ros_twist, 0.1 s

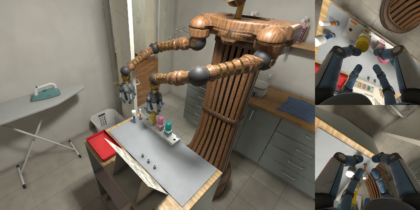R 529 -580 186, 0 0 -100, -98 19 0, 39, tips 0 -29 179, 30 0 179, 0 29 179, -29 0 179. L 476 -293 209, 0 0 -100, -97 23 0, 54, tips 0 37 178, 37 0 179, 0 -37 179, -37 0 179. Base. Camera 1236 554 1058, -56 -60 -57, -74 67 2

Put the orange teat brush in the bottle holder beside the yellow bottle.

right_twist: {linear: {x: -0.074, y: 0.145, z: -0.038}, angular: {x: -0.01, y: 0.00, z: 1.17}}
right_gripper: {position: 0.040}
right_thumb: {thumb_x: 0.000, thumb_y: 0.000, thumb_z: 0.000}
right_index: {index_x: 0.000, index_y: 0.000, index_z: 0.000}
right_middle: {middle_x: 0.000, middle_y: 0.000, middle_z: 0.000}
right_ring: {ring_x: 0.000, ring_y: 0.000, ring_z: 0.000}
left_twist: {linear: {x: 0.116, y: 0.206, z: 0.016}, angular: {x: 0.00, y: 0.02, z: 0.62}}
left_gripper: {position: 0.054}
left_thumb: {thumb_x: 0.000, thumb_y: 0.000, thumb_z: 0.000}
left_index: {index_x: 0.000, index_y: 0.000, index_z: 0.000}
left_middle: {middle_x: 0.000, middle_y: 0.000, middle_z: 0.000}
left_ring: {ring_x: 0.000, ring_y: 0.000, ring_z: 0.000}
cmd_vel: {linear: {x: 0.000, y: 0.000}, angular: {z: 0.00}}
